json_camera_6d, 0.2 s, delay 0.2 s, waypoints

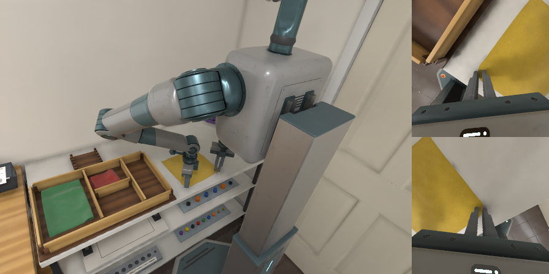R 64 181 1274, -18 81 56, 98 20 3, 12. L -97 241 1152, -12 79 60, 10 -59 80, 11. Base. Camera 855, 12 -82 -56
{"right": {"position": [0.064, 0.181, 1.274], "rotation": [0.089, -0.551, 0.830, 0.980, 0.199, 0.027], "gripper": 0.012}, "left": {"position": [-0.097, 0.241, 1.152], "rotation": [-0.988, -0.152, 0.006, 0.096, -0.590, 0.802], "gripper": 0.011}, "base": [0.000, 0.000, 0.000]}

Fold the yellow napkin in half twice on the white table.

{"right": {"position": [0.057, 0.183, 1.277], "rotation": [0.097, -0.551, 0.829, 0.969, 0.241, 0.047], "gripper": 0.005}, "left": {"position": [-0.099, 0.243, 1.161], "rotation": [-0.989, -0.150, 0.005, 0.097, -0.618, 0.780], "gripper": 0.003}, "base": [0.000, 0.000, -0.001]}
